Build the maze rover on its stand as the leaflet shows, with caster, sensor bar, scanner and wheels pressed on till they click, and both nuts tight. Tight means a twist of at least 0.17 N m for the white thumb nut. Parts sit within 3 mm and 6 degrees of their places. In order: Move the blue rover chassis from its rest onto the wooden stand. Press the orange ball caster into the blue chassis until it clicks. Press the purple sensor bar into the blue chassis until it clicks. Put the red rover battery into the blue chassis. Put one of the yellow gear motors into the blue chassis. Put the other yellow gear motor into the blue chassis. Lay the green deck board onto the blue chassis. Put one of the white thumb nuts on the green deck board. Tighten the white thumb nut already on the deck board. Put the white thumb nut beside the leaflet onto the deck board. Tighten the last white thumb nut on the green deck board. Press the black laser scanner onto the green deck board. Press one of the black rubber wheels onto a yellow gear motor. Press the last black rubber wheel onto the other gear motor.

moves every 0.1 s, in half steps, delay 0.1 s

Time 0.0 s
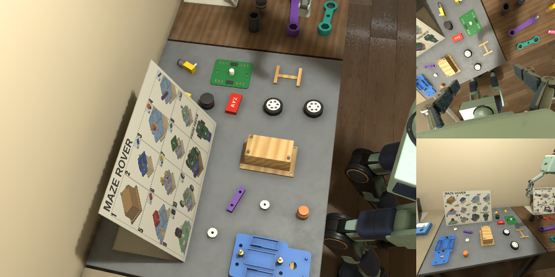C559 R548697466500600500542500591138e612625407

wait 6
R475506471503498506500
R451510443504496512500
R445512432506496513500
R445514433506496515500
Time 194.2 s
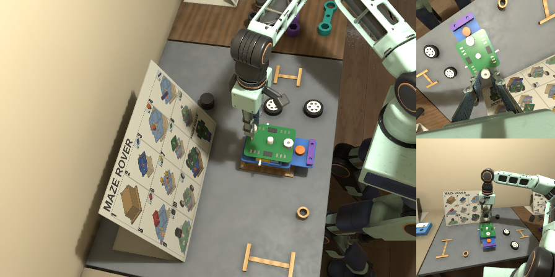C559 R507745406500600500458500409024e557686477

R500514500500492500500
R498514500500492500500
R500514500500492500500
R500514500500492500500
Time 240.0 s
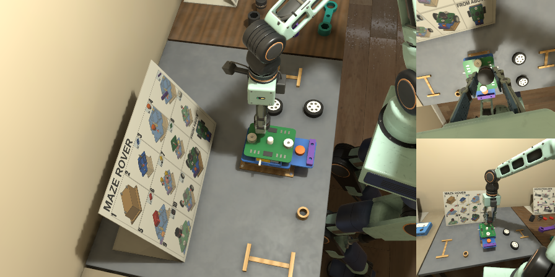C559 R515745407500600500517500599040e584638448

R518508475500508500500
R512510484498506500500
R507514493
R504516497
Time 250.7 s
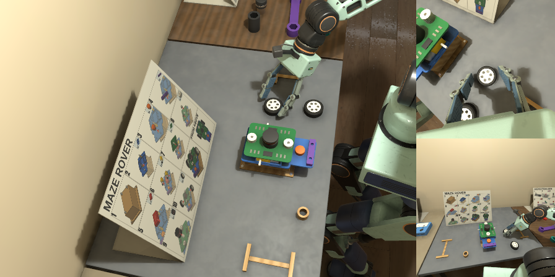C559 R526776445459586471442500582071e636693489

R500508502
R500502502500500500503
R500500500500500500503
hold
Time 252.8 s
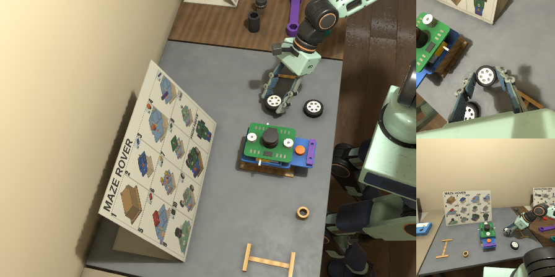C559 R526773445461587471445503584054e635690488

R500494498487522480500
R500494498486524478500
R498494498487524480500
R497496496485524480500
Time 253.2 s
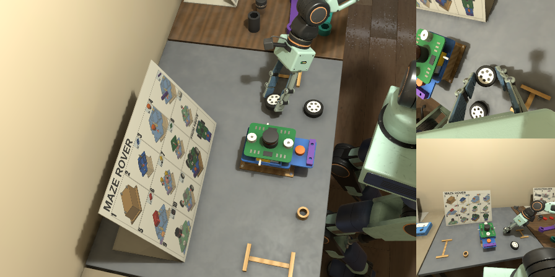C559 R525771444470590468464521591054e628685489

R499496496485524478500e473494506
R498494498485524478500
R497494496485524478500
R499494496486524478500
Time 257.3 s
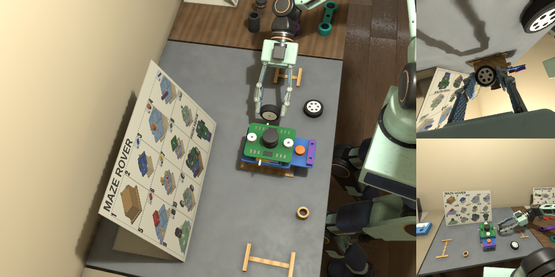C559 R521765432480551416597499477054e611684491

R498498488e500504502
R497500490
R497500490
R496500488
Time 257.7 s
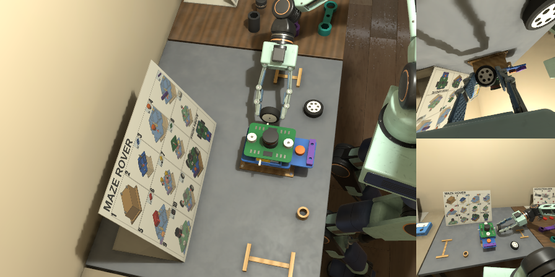C559 R521765430480551416597499477054e611685492

R497500490
R497500490
R498498490
R499498492
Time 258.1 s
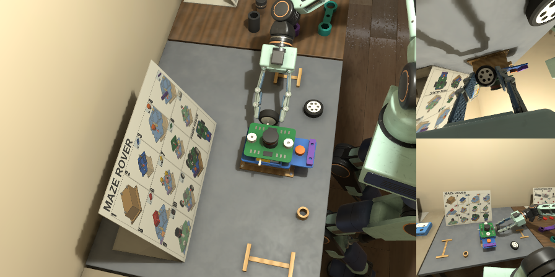C559 R520765428481551416597499477054e610685492

hold
hold
hold
R500500498
R499500496
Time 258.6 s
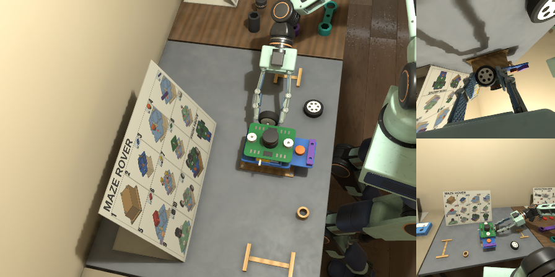C559 R520765427480551416597499477054e609684492

R499500496
R499500496
R499500496
R499500496
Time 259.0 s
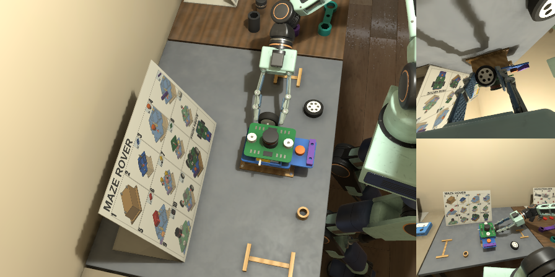C559 R520765426480551416597499477054e609684492

R499500496
hold
R500500498
hold
hold
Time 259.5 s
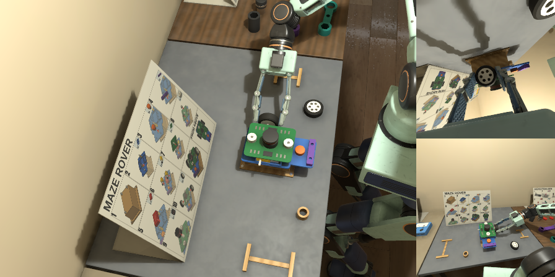C559 R520765425480551416597499477054e609684491

hold
R500500498
hold
R500500498
R499500496
R499500496
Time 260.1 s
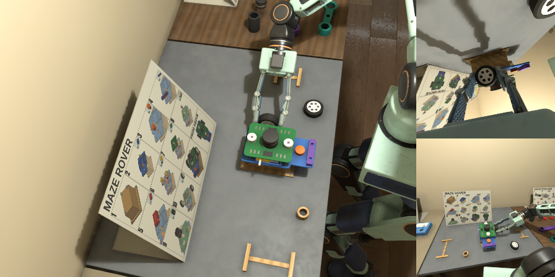C559 R520765425480551416597499477054e608684491

R499500496
R499500496
R499500496
hold
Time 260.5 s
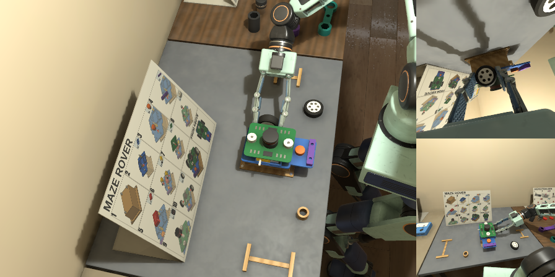C559 R519765424480551416597499477054e608684491

R499500496
hold
hold
hold
hold
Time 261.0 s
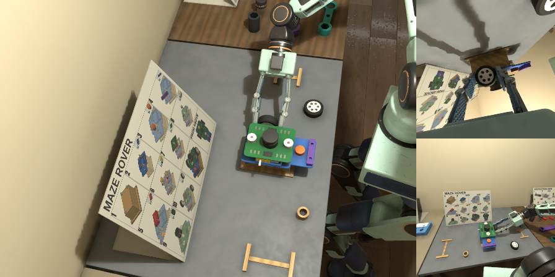C559 R519765424480551416597500477054e608684491

R499500496
R499500494
R499500492
R498500490
hold
R498500488
R498500486
hold
hold
R498500484
hold
R497500482
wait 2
R498500484
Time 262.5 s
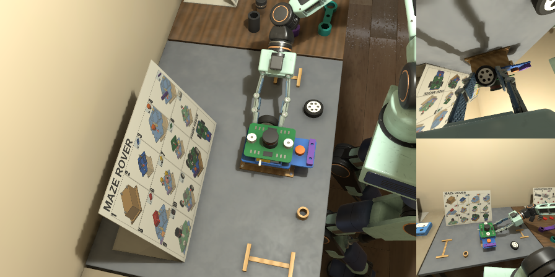C559 R519765423481551416597500477054e608683491

R498500488
R499500492
R501500496
R502500500
R502500502
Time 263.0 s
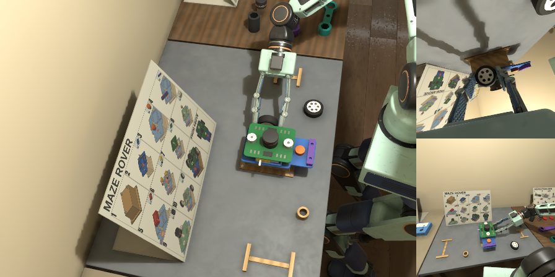C559 R519765424480551416597500477054e608683491

R501500506
R501500508
R501500506
hold
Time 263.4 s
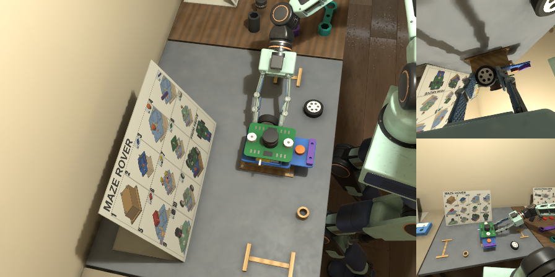C559 R519765424480551416597499477054e608684491

hold
hold
R501500504e504506501
R501500506
R503500506
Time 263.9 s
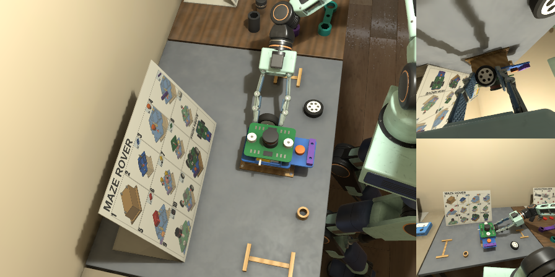C559 R520765425480551416597499477054e609684491

R503500504
R503500504
R501500506
hold
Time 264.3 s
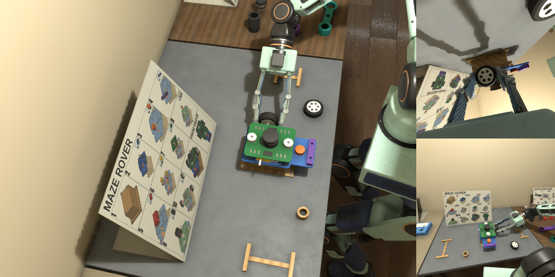C559 R520765426480551416597500477054e609684491

hold
hold
R500500502
hold
R501500504
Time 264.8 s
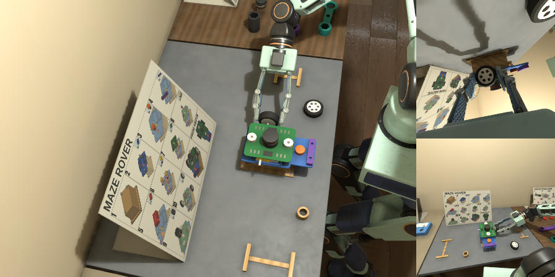C559 R520765427480551416597499477054e609684491

R499500504500498500500
hold
hold
hold
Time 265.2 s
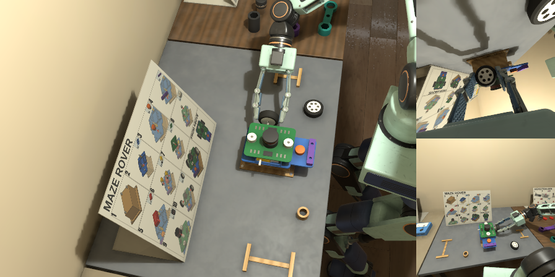C559 R520765427481551416598499478054e609685492

R500500498
R499500496
R501500494
R499500494
R499500496
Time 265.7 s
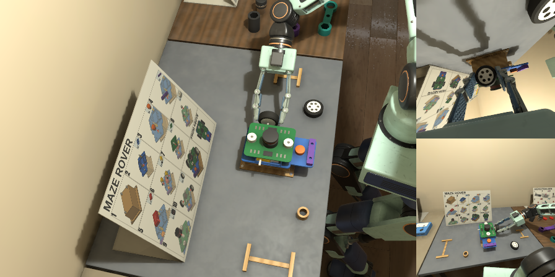C559 R520765426481551416598499478054e609684491

R499500496
R499500496
R499500496
R499500496
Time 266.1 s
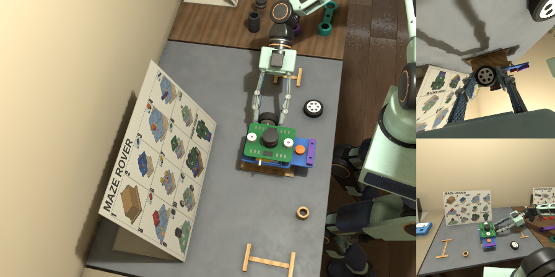C559 R520765426481551416597499478054e608684491

R499500494
R499500494
R499500494
R497500494
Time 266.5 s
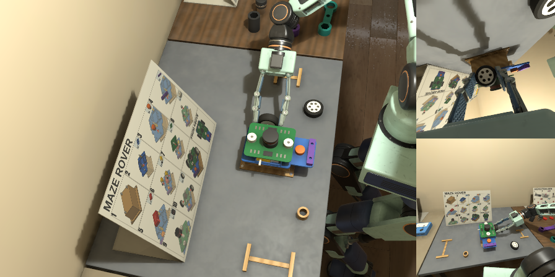C559 R519765425481551416598499478054e608684491

R497500494
R499500494
R499500494
R499500492
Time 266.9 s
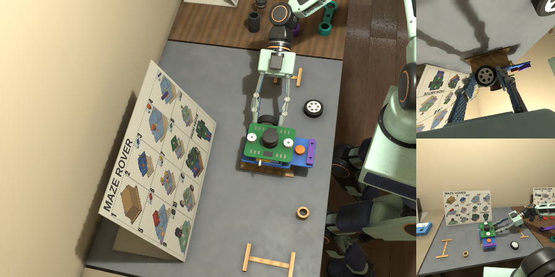C559 R519765424481551416597499478054e607684491

R499500492
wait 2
R498502490
R498502486
R498502484
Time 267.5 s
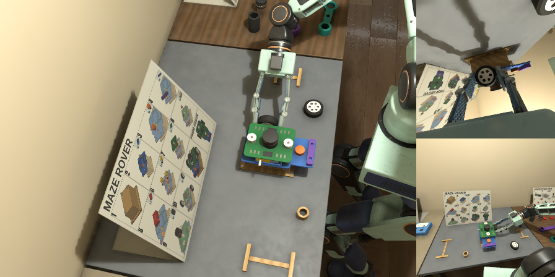C559 R519765423481551416597500478054e607684491

R497502482
R497502480
R494502477
R494502475
R493502471
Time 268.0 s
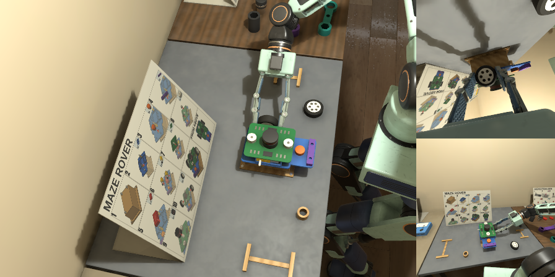C559 R519765423481551416597500478054e607683491

hold
hold
R494502475
R497502480e501510504
R497502482
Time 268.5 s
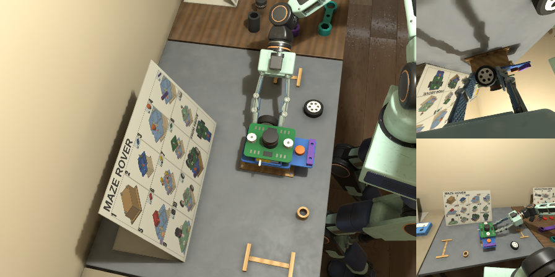C559 R519765423481551416598499478054e607683491

R498502486
R498502490
R499502494
R500502498
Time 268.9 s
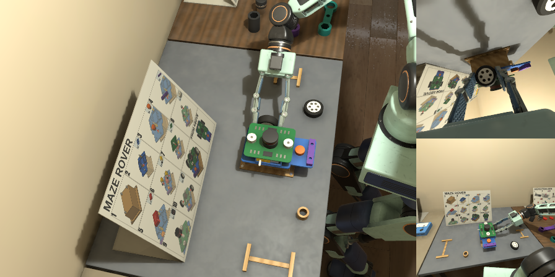C559 R519765424481551416598499478054e607684491

R502502502
R503502506
R502502510
hold
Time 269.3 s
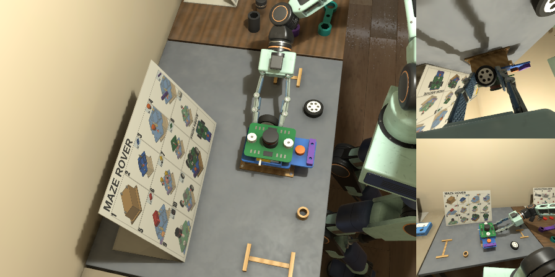C559 R519765424481550416597499478054e608685492

R501500504
hold
hold
R501500504
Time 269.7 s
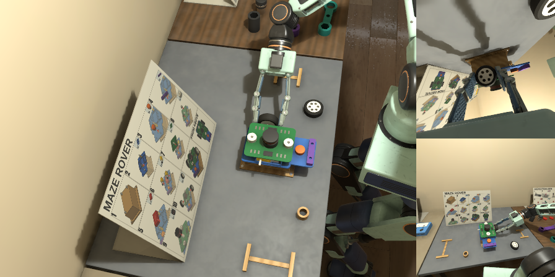C559 R519765425481551416598499478054e608684492

R501500506
R501500508
R501500508
R502500510
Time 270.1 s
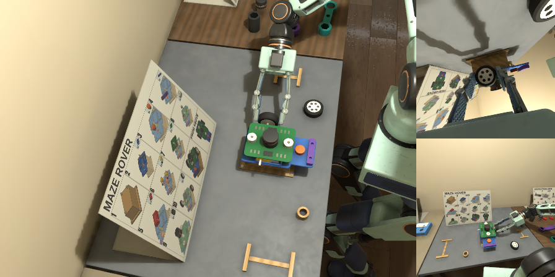C559 R520765426481551416598500478054e608684492

R503500508
R503500504
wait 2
R498498498
R497498496
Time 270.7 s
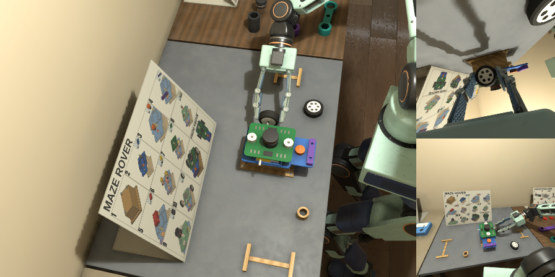C559 R520765428481551416598499478054e609684491

R499500496
R499500496
R497500496
R497500496
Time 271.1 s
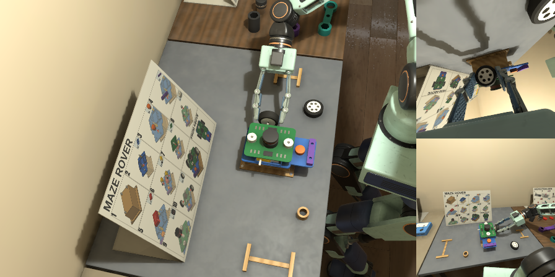C559 R520765427481551416598499478054e608684491

R499500496
R501500496
R499500496
R499500496
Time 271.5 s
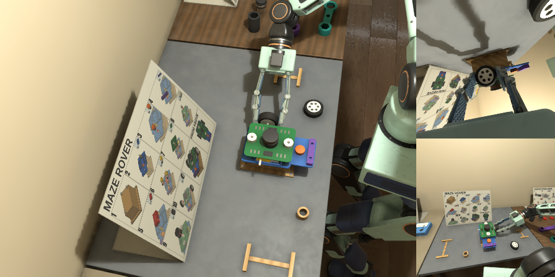C559 R520765426481551416598499478054e608684491

R499500494
R499500494
hold
hold
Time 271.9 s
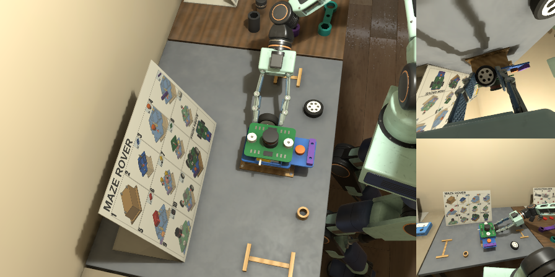C559 R519765425481551416598499478054e608684491

hold
R500500498
R499500496
R499500496
R499500496
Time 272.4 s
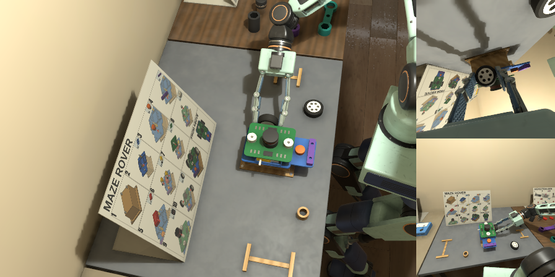C559 R519765424481551416598499478054e608684491

R499500494
R499500494
R499500494
R499500494e502506502
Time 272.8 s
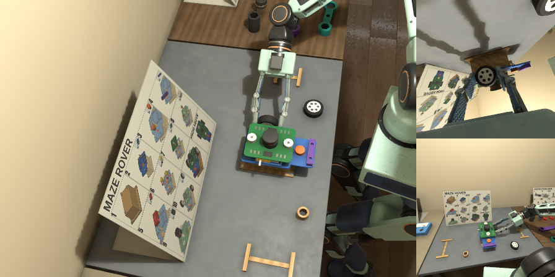C559 R519765424481551416597500478054e607684491

R499500492
R498502490
R498502488
R496502486
R496502484
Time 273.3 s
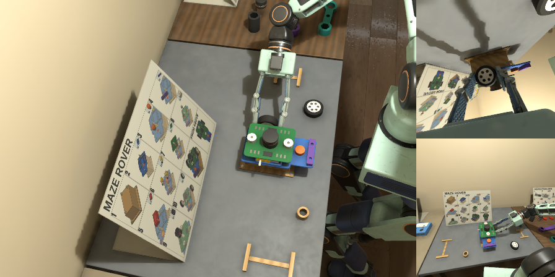C559 R519765423481551416598500478054e607684491

R495502483
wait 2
R496500486
R496500488
R499500492
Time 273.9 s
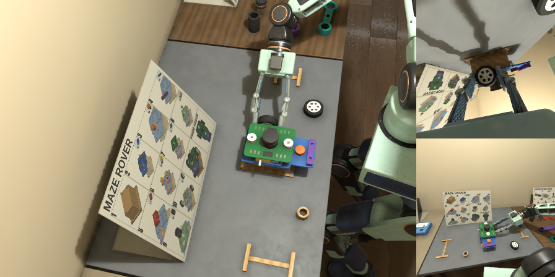C559 R519765423481551416598499478054e607684491

R499500496
R500500498
R500500502
hold
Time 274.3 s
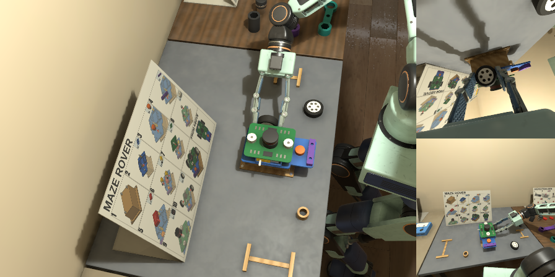C559 R519765424481551416598499478054e607684491

hold
hold
hold
R500500502
hold
hold
R500500502
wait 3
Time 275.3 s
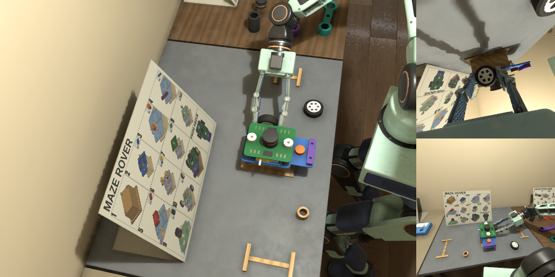C559 R519765424481551416598499478054e608684491

R500500502
hold
R501500504
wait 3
R500500502
R500500500
R500500498500500500519
hold
hold
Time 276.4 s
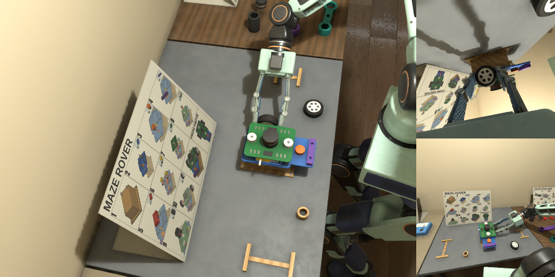C559 R519765424481550416597499478061e608684491

hold
hold
hold
R502500510
R505498519
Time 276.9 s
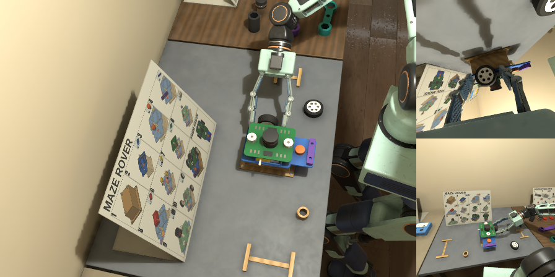C559 R519765424481550416597499478074e608684491

R506498527500500500505
R507498531
R507498529e512504502
R508496523500500500497
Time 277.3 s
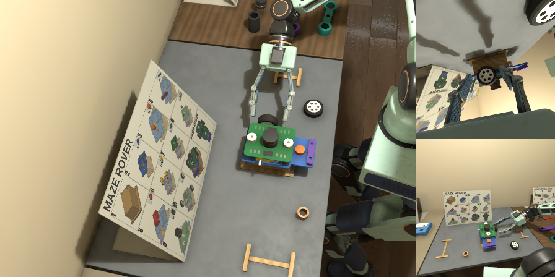C559 R520765429481550416597500478079e609684491

R504498514
hold
hold
hold
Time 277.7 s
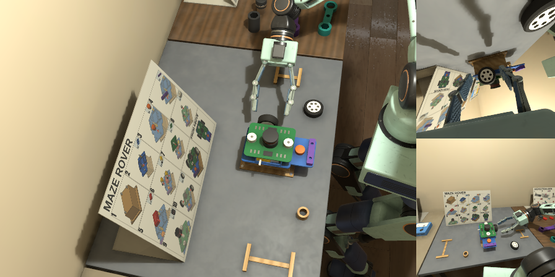C559 R521764433481550416597500478076e611685492

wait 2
R502498502503494508500
R505498503506488515500
R507498505509484519500
R509496507510480523500
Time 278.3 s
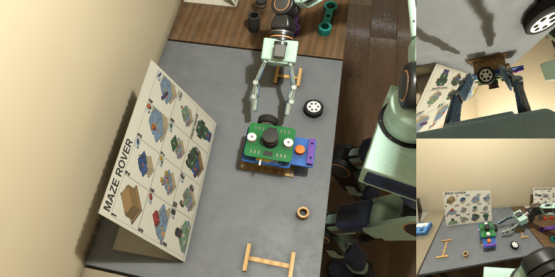C559 R522764433482551416598506482076e611685492

R511494506510478527500
R511496508510478527500e516512502
R511496508510478527500
R511496508510478527500
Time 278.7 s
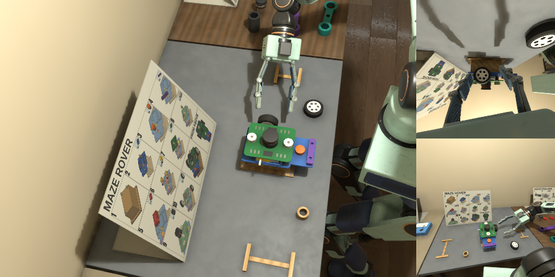C559 R524763435485555418596528501076e615687492

R511496506512478526500
R511496506512478526500
R511496506510476527500e516512502
R511496508510476527500
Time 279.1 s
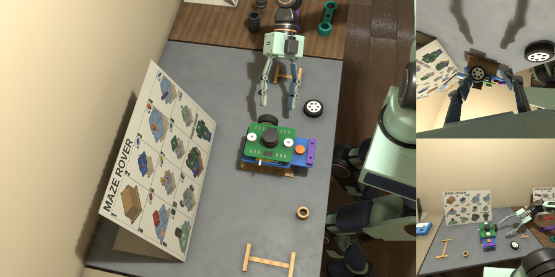C559 R527762436487559421586546520076e618688492

R511494508510478527500
R511494506510478527500
R511494506510478527500e520512501
R511494506510478527500
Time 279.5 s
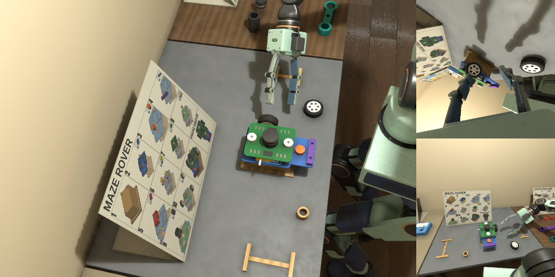C559 R529761438488563423572559536076e621689492

R511496506512478526500
R509496507512478526500
R509496507510478527500
R509494507510478525500e520520499
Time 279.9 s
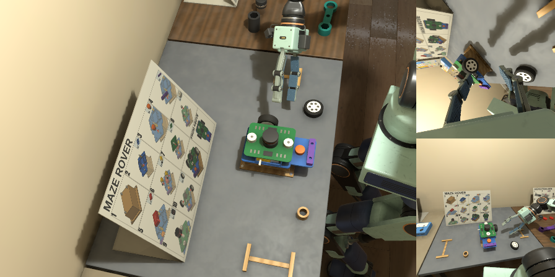C559 R532760439487567427551568553076e626691491

R511496506510478527500
R511496508510478527500
R513498506512476524500
R513502504512476524500
